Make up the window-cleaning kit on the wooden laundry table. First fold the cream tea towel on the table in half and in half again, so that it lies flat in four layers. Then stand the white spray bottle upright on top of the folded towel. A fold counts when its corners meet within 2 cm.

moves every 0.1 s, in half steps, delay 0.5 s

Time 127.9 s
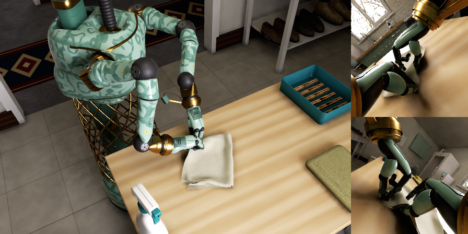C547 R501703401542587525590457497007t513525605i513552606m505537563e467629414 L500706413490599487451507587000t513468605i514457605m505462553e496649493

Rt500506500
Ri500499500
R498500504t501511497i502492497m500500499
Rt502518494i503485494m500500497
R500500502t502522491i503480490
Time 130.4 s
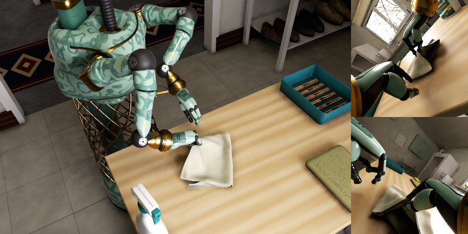C547 R502694399542587525590457497000t512532605i515543605m505538553e465623417 L500697428529593480438535571011t513477604i513444605m505463562e497638498

L498500504
hold
hold
R504488500
R510476497
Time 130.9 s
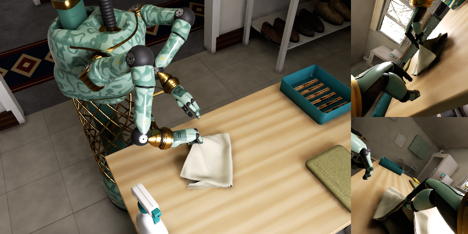C547 R502692398542587525590457497000t512532605i515543605m505538553e465622418 L501697432541589480437543565016t512481604i513441605m505463562e495638496

R513472495
R513472495
R511476495
R508480497
R504488500
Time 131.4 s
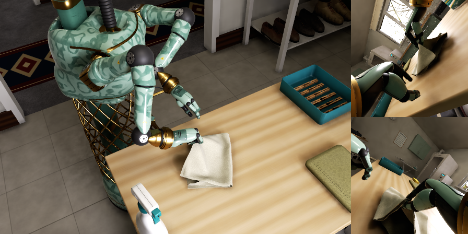C547 R504689398542587525590457497000t512532605i515543605m505538553e464620419 L501697433541589481437543565016t512481604i513441605m505463562e495638496

hold
hold
hold
hold
hold
